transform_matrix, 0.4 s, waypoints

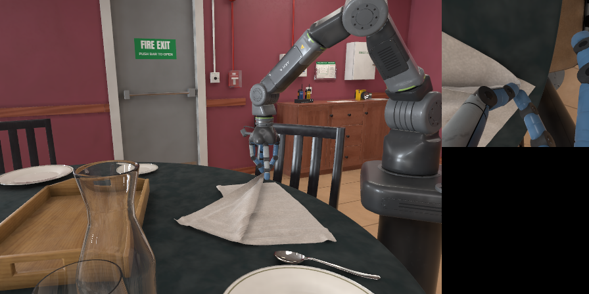R 448 29 53, -1 1 -100, -93 -37 0, 0, tips 0 -5 148, 90 0 145, 0 7 148, -90 0 145. Camera 172 1019 347, 39 -90 -21, -92 -40 -2
matrix: 0.366 -0.930 -0.007 0.448 -0.930 -0.367 0.011 0.029 -0.012 0.003 -1.000 0.053; gripper: 0.000; thumb: 0.000 -0.005 0.148; index: 0.090 0.000 0.145; middle: 0.000 0.007 0.148; ring: -0.090 0.000 0.145

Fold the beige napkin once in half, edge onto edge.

matrix: 0.366 -0.930 -0.007 0.434 -0.930 -0.366 0.009 0.020 -0.011 0.004 -1.000 0.022; thumb: 0.000 0.011 0.138; middle: 0.000 -0.015 0.134
